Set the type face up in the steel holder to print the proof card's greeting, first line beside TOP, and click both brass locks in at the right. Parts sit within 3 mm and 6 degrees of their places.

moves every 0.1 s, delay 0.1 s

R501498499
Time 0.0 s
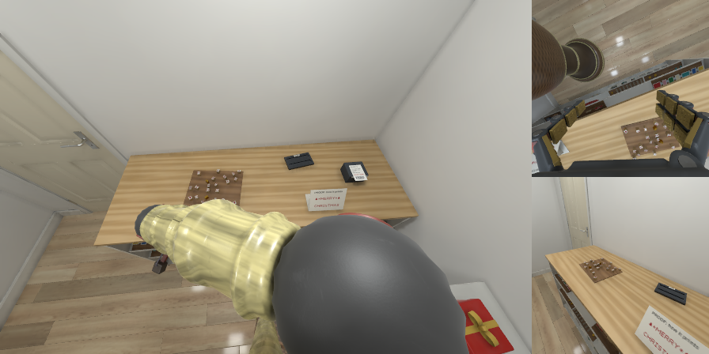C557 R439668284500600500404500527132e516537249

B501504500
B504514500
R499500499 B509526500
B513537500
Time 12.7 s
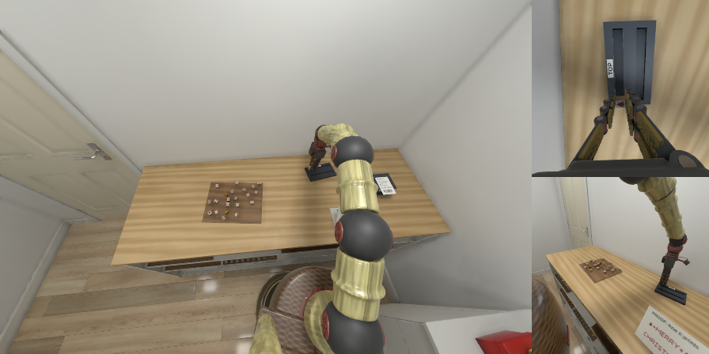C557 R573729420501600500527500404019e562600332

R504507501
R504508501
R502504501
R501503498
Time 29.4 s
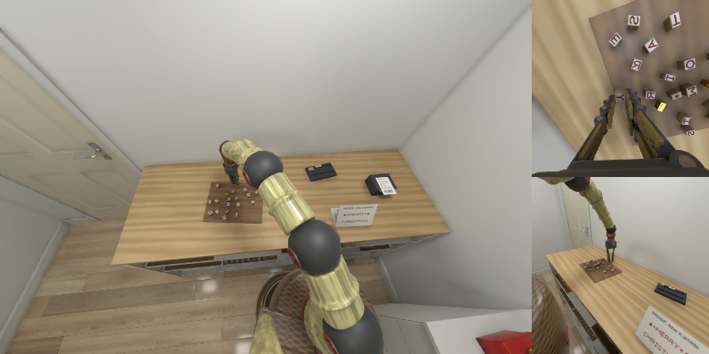C557 R456730395500600500471500404019e500600319

R534484506500519501500
R547490509499527500500
R558496511499533500500
R563498512500536500500
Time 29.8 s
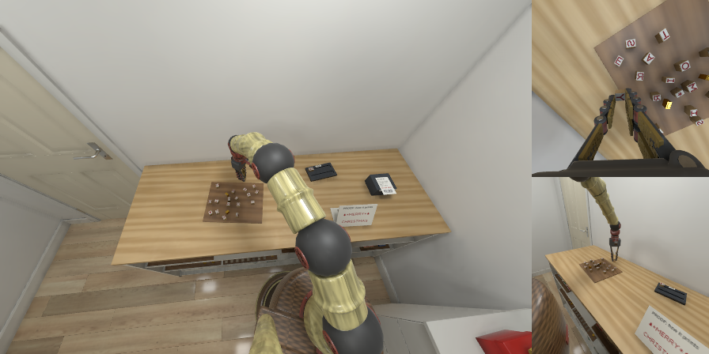C557 R469724398499600500446500416019e508593320

R564498512500537499500
R564497513500537499500
R564498512500537499500
R564499512500537499500
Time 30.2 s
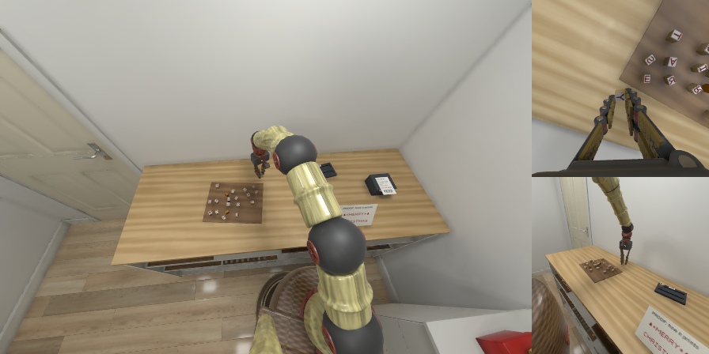C557 R496724404499600500410499456019e522590324

R564498513500538499500
R565498513500538500500
R565497513500537500500
R564497513500537499500
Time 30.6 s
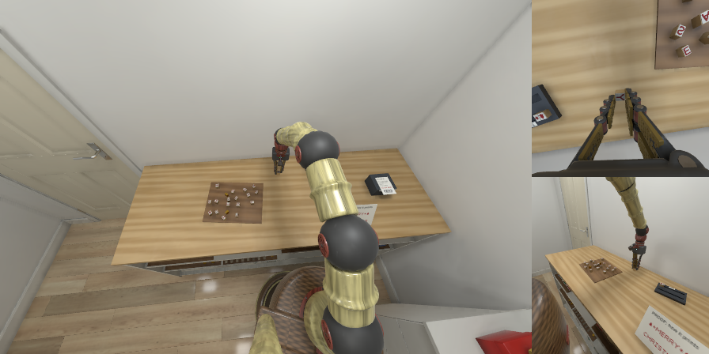C557 R524724410499600500401499512019e537590327

R564498512500537499500
R564499512500537499500
R564499513500537499500
R563499512500537499500
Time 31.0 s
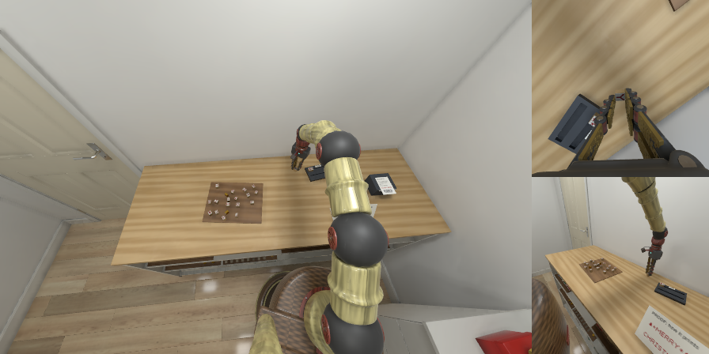C557 R551724416499600500422499563019e551593330

R559501511501535499500
R552502510501530499500
R538506507500522499500
R524509504500514499500
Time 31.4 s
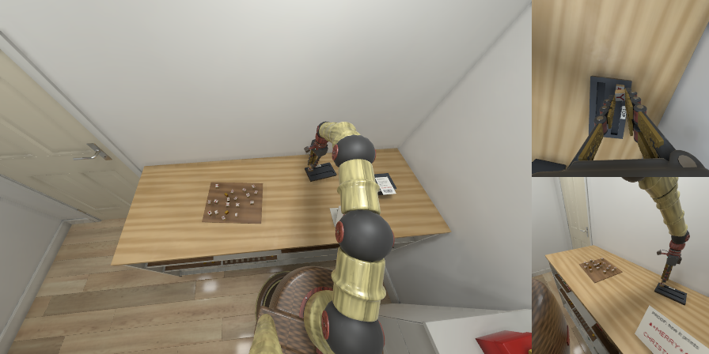C557 R576725421499600500463500593019e564600332

R511509501501507499500
R504507499
R501503498
R500501498
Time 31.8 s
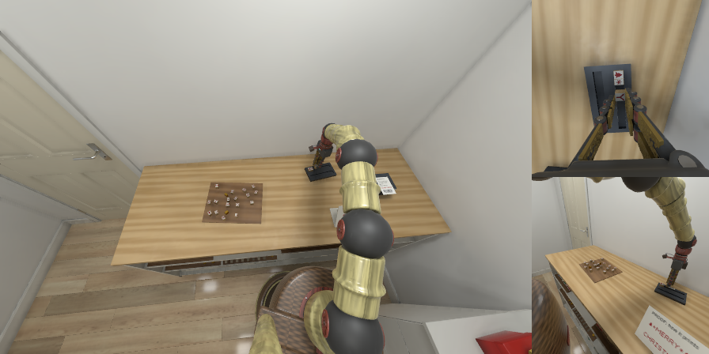C557 R582730423500600500476500597019e567605333

hold
hold
hold
hold
hold
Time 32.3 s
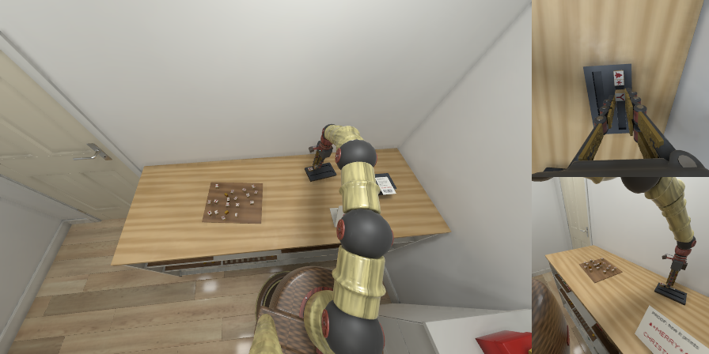C557 R582730423500600500476500597019e568605333

R499502499498501500500
R498505499496501499500
R498506499495500499500
R500504500495500499500
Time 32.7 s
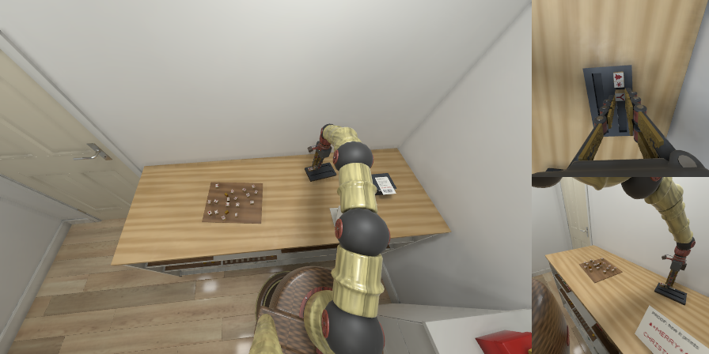C557 R582732423501600496477504597019e567609335

R501504499497501499500
R501505499499502499500
R500501499500503500500
R499500499
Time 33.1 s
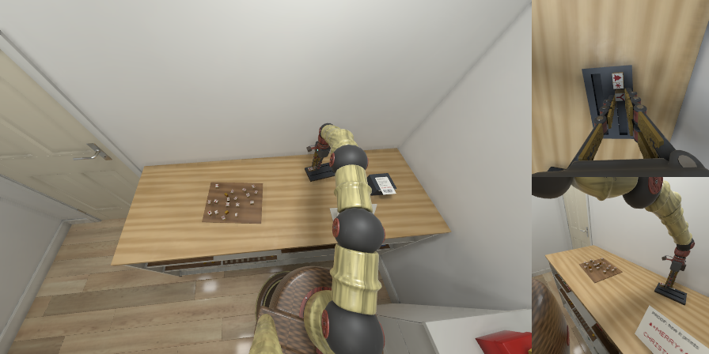C557 R582734423502600491479509597019e567614337

R497499499
R495499498
R494499497501500500500
R493499497503500501500
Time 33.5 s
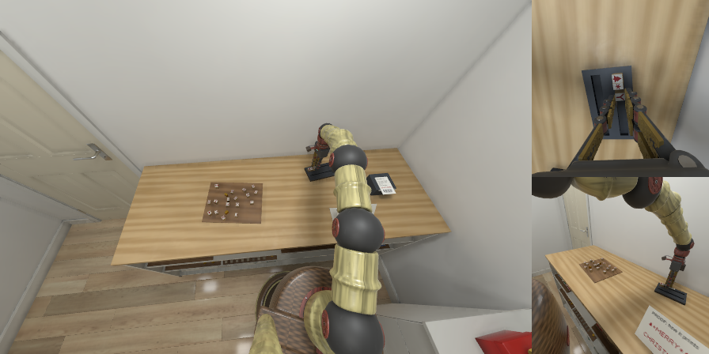C557 R581734423502600492480509598019e566614337

R494501496506498502500
R497502496507497502500
R498502496505498502500
hold
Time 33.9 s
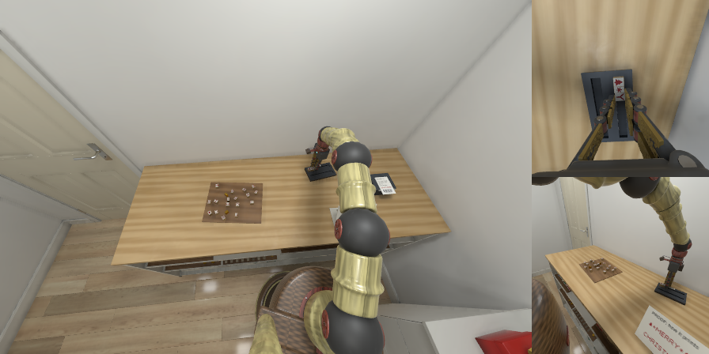C557 R580734423501600500477500597019e566608335

R499502498
hold
R500498498
hold
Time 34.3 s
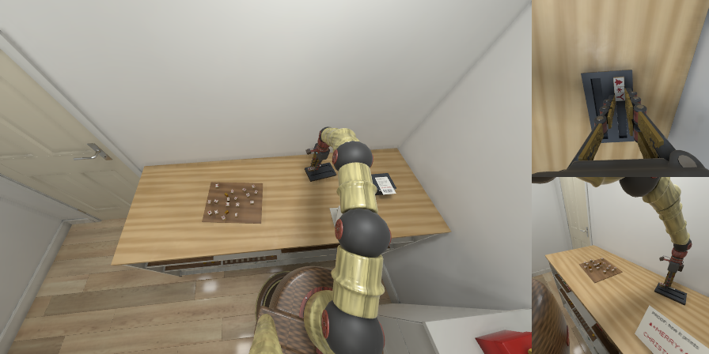C557 R580734422500600500477500597019e566608335

hold
hold
hold
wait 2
R501498498
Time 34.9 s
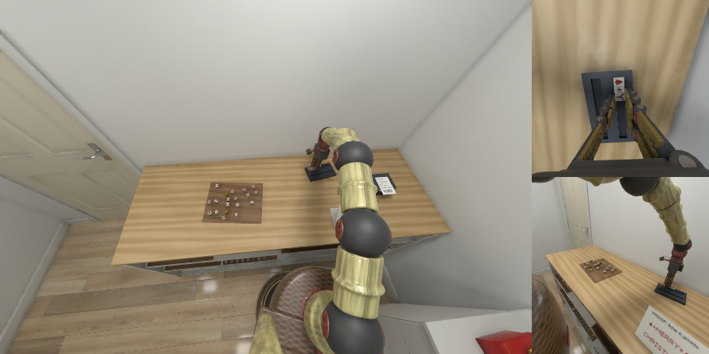C557 R580734422500600500477500597019e566607334

R501498498500500500515
R501498498500500500506
hold
hold
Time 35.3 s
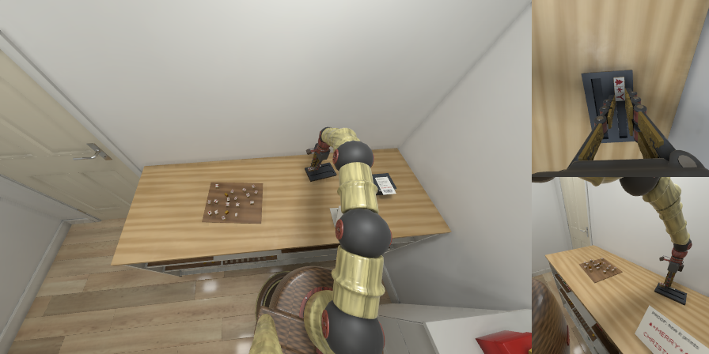C557 R580734422500600500477500597019e566607334

hold
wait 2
R500498499
R499499499
R499495499
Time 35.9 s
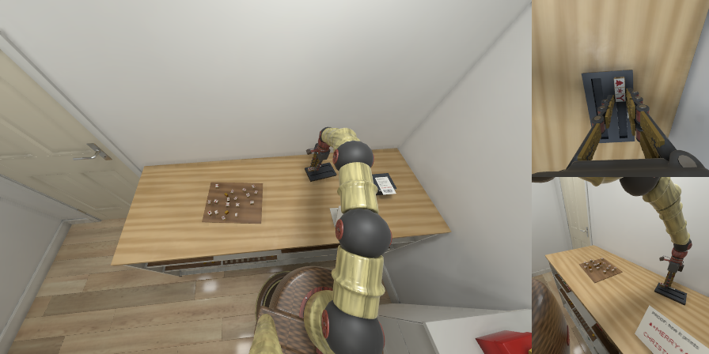C557 R580734422500600500477500597025e566607334

R499489499
R495484497500499500500
R488483493500498500500
R476486489500496500500
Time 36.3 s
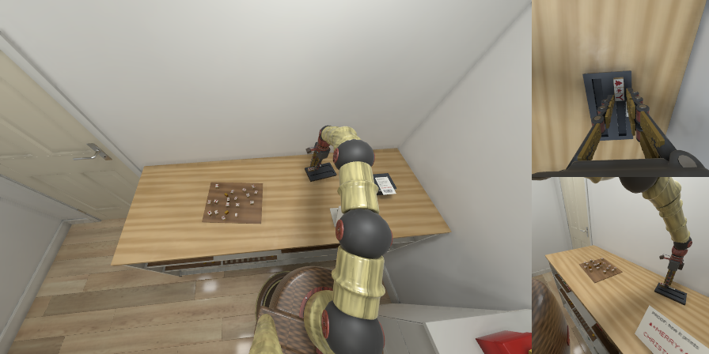C557 R578731421500600500476500597025e565604333

R462491485500493500500
R451496480500491500500
R444497479500490500500
R442497477500489501500
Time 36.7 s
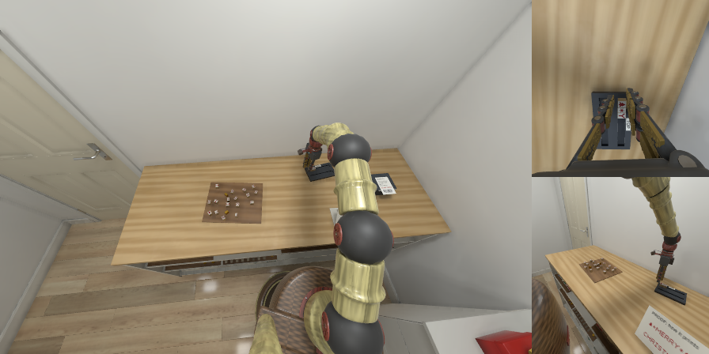C557 R563728416500600501467500594025e557596330

R442498476499489501500
R442498477499489501500
R442498477500489500500
R442498477500489500500
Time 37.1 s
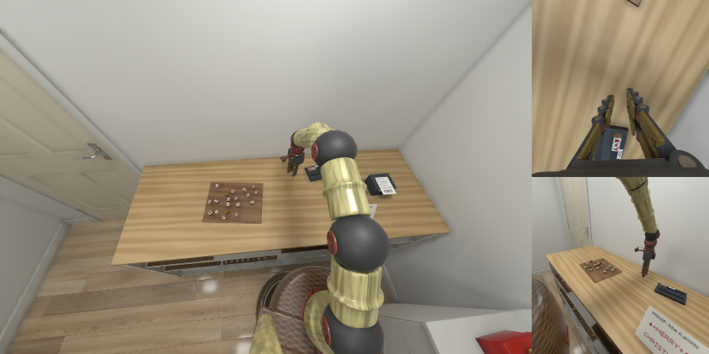C557 R538728407500600500452500588025e544589326

R441498477500489501500
R441498477499489501500
R442497478500489501500
R442498477500490501500
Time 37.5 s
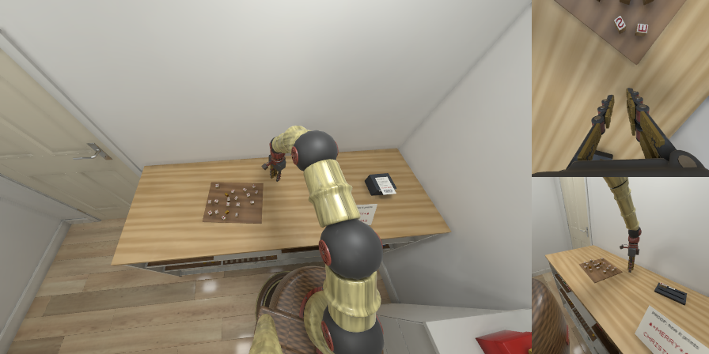C557 R512727398501600500438500579025e530586322

R442498477500490501500
R442498478499489501500
R444499478499489501500
R451500480500491501500
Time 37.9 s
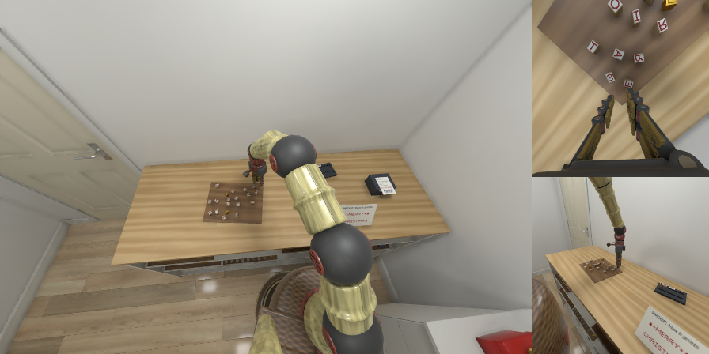C557 R487727389500600500426500568025e516585317

R460499484500493501500
R473499489500495501500
R486498494500497501500
R496498497
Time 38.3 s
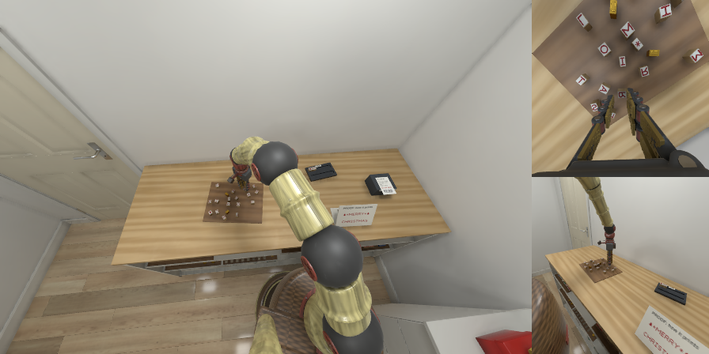C557 R470728382500600500419500559025e507587314

hold
hold
R498501498500501500500
R496504498500502500500
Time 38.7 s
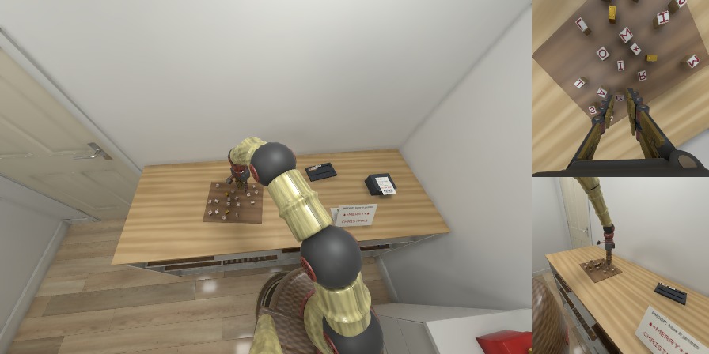C557 R468728382500600500419500558025e506587313

R498507498500502500500
R500509499
R501509498
R501507498500500500488
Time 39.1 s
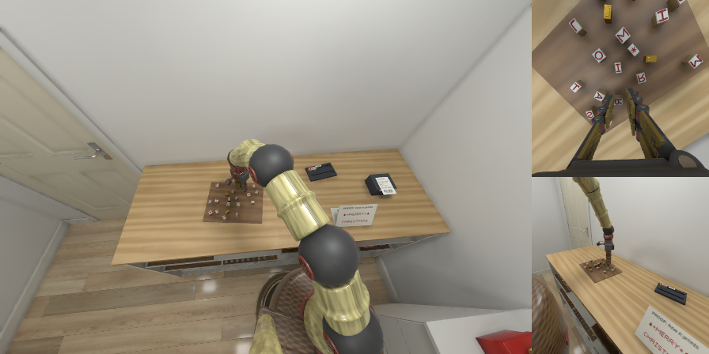C557 R467731381500600500420500560025e505589314

R501507499
R500507499
hold
R499507500
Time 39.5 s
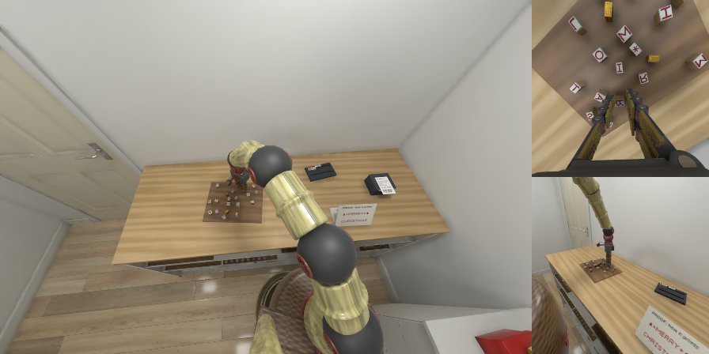C557 R466733382501600499420501560021e503591316

hold
R500506498501500501497
R501506498
R501507498
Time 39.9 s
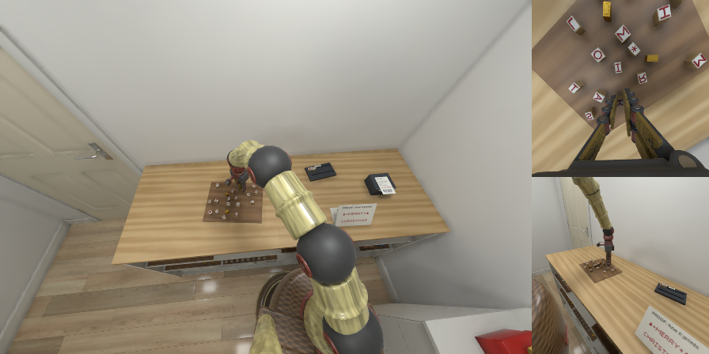C557 R466733383501600500420501560012e503591316

R501498499500500500500
hold
hold
R502499497501500501505
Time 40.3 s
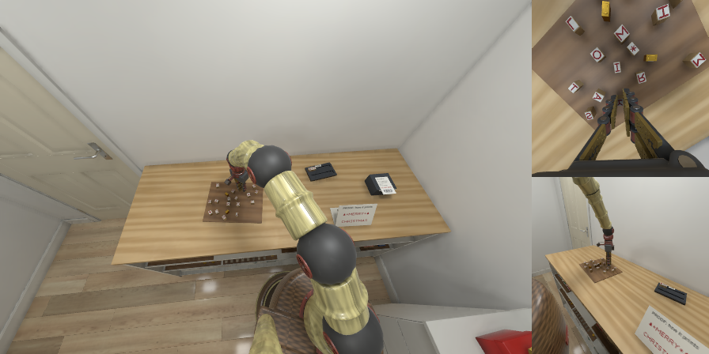C557 R466732382501600500420501561011e504591315

hold
R501497498500500500500
hold
hold
